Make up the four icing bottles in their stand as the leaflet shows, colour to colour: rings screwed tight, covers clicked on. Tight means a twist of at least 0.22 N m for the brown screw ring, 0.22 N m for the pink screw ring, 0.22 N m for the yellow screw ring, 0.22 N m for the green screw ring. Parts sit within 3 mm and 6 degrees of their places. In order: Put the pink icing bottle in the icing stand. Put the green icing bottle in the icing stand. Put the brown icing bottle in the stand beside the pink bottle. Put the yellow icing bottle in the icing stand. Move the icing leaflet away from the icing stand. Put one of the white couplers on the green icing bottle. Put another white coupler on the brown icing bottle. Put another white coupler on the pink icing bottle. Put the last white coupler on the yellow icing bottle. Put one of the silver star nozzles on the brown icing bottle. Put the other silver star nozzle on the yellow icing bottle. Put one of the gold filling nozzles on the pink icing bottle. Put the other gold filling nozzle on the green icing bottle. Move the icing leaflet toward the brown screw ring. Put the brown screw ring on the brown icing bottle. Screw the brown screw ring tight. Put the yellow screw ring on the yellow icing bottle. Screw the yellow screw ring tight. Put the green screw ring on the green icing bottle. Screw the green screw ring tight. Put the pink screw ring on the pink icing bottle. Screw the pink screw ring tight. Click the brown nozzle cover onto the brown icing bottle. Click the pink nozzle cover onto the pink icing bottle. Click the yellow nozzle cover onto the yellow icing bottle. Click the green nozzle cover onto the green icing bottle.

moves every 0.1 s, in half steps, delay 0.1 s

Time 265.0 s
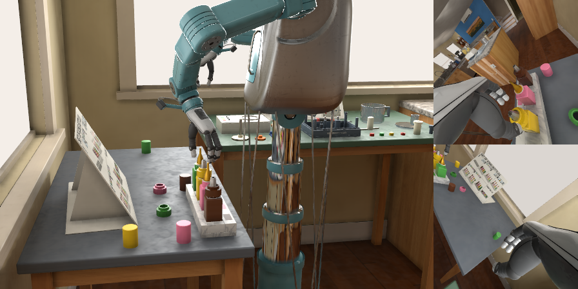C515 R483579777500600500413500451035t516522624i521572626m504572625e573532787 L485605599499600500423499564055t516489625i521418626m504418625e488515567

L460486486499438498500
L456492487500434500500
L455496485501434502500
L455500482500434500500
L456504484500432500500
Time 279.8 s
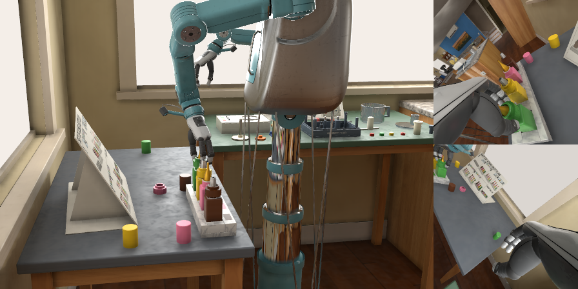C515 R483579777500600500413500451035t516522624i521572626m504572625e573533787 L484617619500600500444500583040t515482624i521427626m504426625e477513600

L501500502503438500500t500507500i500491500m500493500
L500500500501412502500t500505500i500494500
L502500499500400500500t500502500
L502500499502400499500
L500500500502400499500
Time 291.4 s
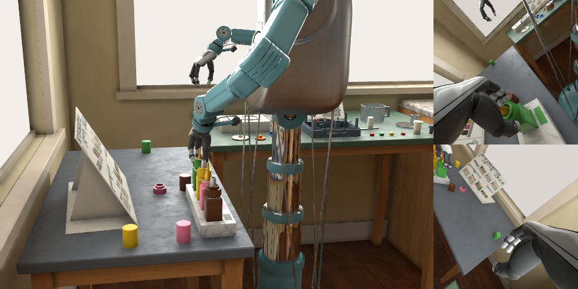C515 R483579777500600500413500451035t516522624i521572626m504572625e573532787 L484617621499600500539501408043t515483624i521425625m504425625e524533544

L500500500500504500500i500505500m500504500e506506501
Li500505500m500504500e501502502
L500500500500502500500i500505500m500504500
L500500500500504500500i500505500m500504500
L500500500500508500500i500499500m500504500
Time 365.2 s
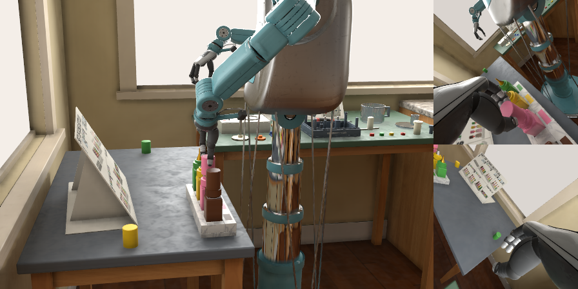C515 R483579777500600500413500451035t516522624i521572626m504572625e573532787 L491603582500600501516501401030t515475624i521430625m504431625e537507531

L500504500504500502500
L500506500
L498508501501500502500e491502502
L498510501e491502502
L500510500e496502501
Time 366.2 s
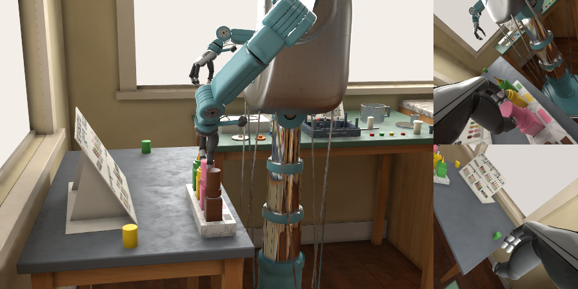C515 R483579777500600500413500451035t516522624i521572626m504572625e573532787 L491607582499600503517503401029t514475624i521431625m504431625e535508532

L500514500
L498518501
L497500500
Lt503473491m501508498
hold
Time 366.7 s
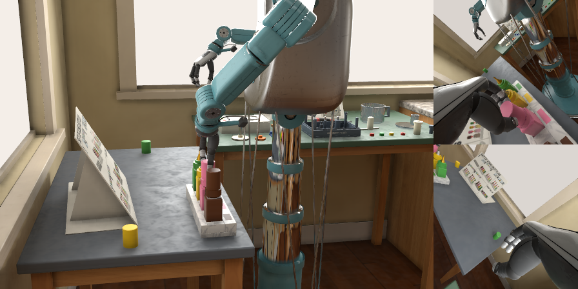C515 R483579777500600500413500451035t516522624i521572626m504572625e573532787 L491607582499600503516503401030t515476624i521431625m504431625e535508532

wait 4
L500500500
hold
hold
hold
Lt502478494i500514496m500508497
L500502500500502500500t501492498i500505499m500503499
Lt500501500i500499500m500499500
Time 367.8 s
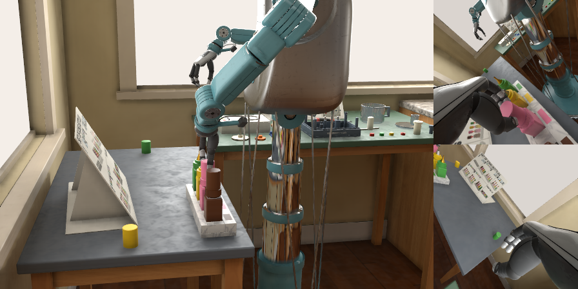C515 R483579777500600500413500451035t516522624i521572626m504572625e573532787 L491607582499600503516503401030t515476624i522431625m503431625e535508532

L500502500500504500500t500501500i499499500
Lt500501500i499498500m500498500
L499496498500500500500t500501500i500498500m500497500
L499478498500498500500t500505500i500495500m500495500
L497460500500494500500t500509500i500492500m500492500
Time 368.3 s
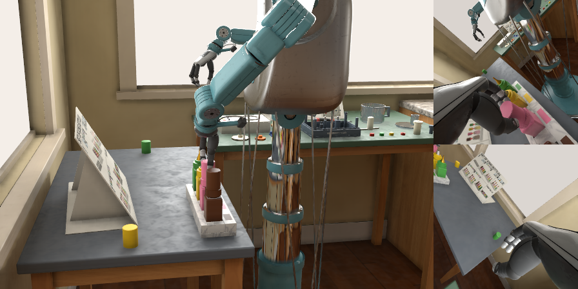C515 R483579777500600500413500451035t516522624i521572626m504572625e573532787 L491605582499600503515503401038t515480624i521427625m503427625e536508531

L492456493500486500500t500507500i500494500
L483464485499478498500t500503500
L471478477499474498500m501499500
L460494466500470500500
L445514454500460500500
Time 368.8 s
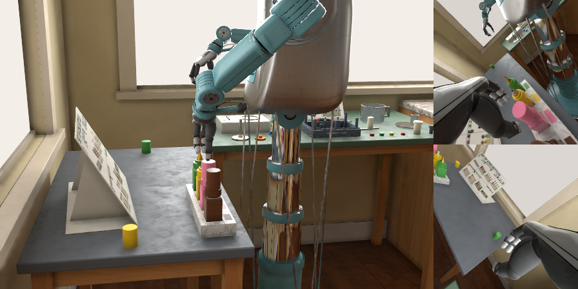C515 R483579777500600500413500451035t516522624i521572626m504572625e573532787 L486597578499600502532502405050t515486624i521421625m504421625e540503530

L436530446500452500500
L431540440499448498500
L430546439499446498500
L428548440498444501500
L430548439498444501500
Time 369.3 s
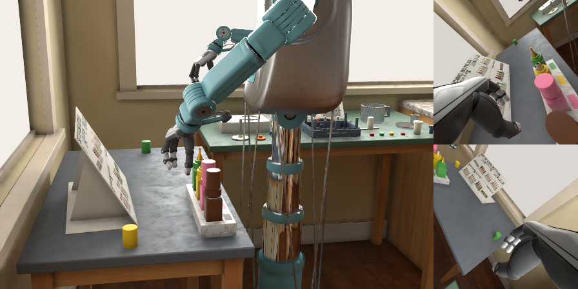C515 R483579777500600500413500451035t516522624i521572626m504572625e573532787 L466608561500600501574501433050t515486624i521421625m504421625e532510532

L430548439497444500500
L429552441497444500500
L432554444498446501500
L437554448498448501500
L449552456497454500500
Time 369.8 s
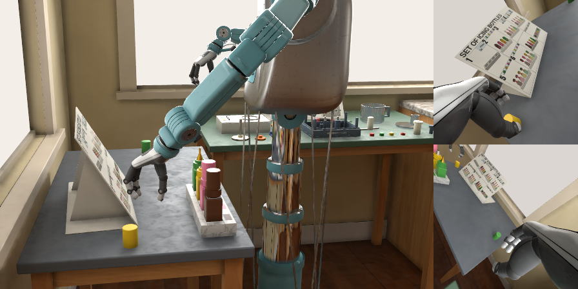C515 R483579777500600500413500451035t516522624i521572626m504572625e573532787 L450620547500600501596500474050t515486624i521421625m504421625e520521540

L461548467497464500500
L476540480500474500500
L490532490500484500500
L496518495
hold
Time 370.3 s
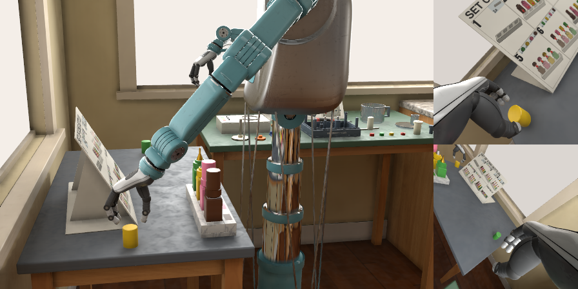C515 R483579777500600500413500451035t516522624i521572626m504572625e573532787 L442631540500600501600500499050t515486624i521421625m504421625e514530549

L500502500
hold
L500502500
L500514503498500501500
L498526504
L498526504
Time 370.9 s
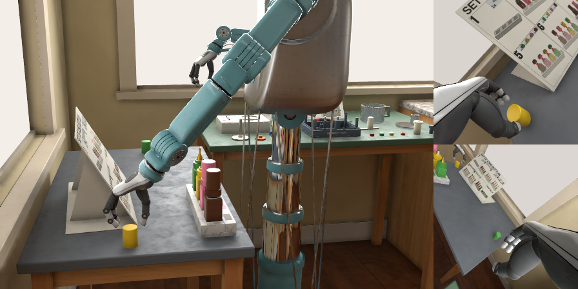C515 R483579777500600500413500451035t516522624i521572626m504572625e573532787 L442633541500600500600500499050t515486624i521421625m504421625e514534551

L500520500
L500512500
hold
hold
Lt500497500i500503500m500503500
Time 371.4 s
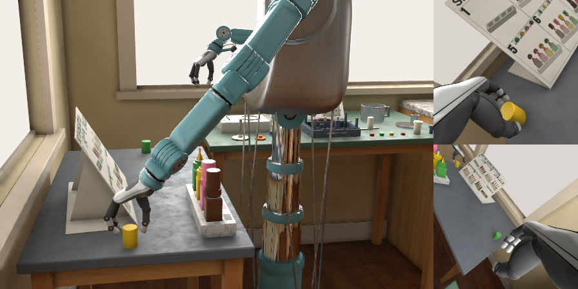C515 R483579777500600500413500451035t516522624i521572626m504572625e573532787 L442637541500600500600500499050t515486624i521421625m504421625e514538554

L499502498t500495500i500505500m500505500
Lt500495500i500505500m500505500
L501504502t500495500i500505500m500505500
L501504502t500496500i500505500m500505500
Lt500496500i500505500m500505500
Lt500496500i500505500m500505500
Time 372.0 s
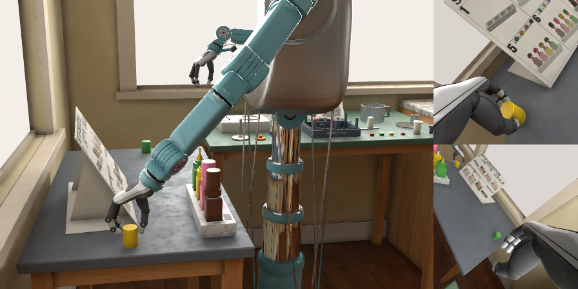C515 R483579777500600500413500451035t516522624i521572626m504572625e573532787 L442638541500600500600500499035t516479625i521429625m504429625e513539555

Lt500501500i500501500m500505500
Lt500494499i500504499m500501499
Lt501483496i500510497m500503498
L500498500t502473492i499516495m500506497
L500482503500502500500t502472491i499517495m500508497
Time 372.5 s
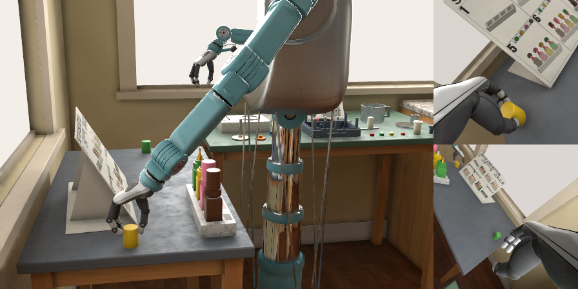C515 R483579777500600500413500451035t516522624i521572626m504572625e573532787 L442638541500600500600500499031t515477624i521431625m504431625e513538555

L502462506500508500500i499518495m500509497
L515448519500522500500
L530442537500534500500t502474492
L544438554500544500500m501510497
L551438567502550499500
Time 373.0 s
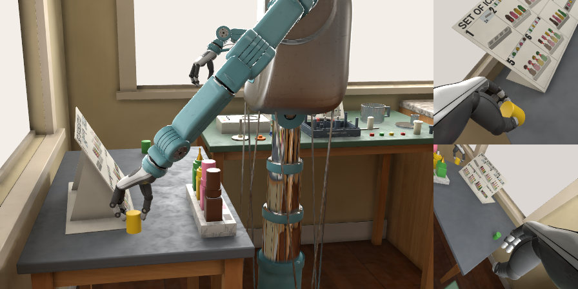C515 R483579777500600500413500451035t516522625i521572626m504572625e573532787 L446626547499600499598501480030t515476624i522431625m504431625e519523542

L555440571502552499500
L555440574502554499500
L556440576502554499500
L554442577500554497500
L554442577500552497500
